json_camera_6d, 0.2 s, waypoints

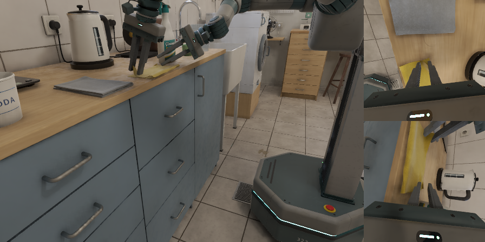R -83 -255 953, -88 45 17, -47 -87 -16, 23. L -159 -181 799, -28 80 52, -86 -45 23, 24. Camera 1085, -2 -91 -41
{"right": {"position": [-0.083, -0.255, 0.953], "rotation": [-0.072, 0.217, -0.974, -0.474, -0.866, -0.158], "gripper": 0.023}, "left": {"position": [-0.159, -0.181, 0.799], "rotation": [-0.423, 0.384, -0.821, -0.860, -0.455, 0.231], "gripper": 0.024}}

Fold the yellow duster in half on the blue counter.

{"right": {"position": [-0.090, -0.260, 0.954], "rotation": [-0.074, 0.218, -0.973, -0.476, -0.865, -0.158], "gripper": 0.028}, "left": {"position": [-0.167, -0.188, 0.800], "rotation": [-0.423, 0.382, -0.822, -0.859, -0.459, 0.229], "gripper": 0.029}}
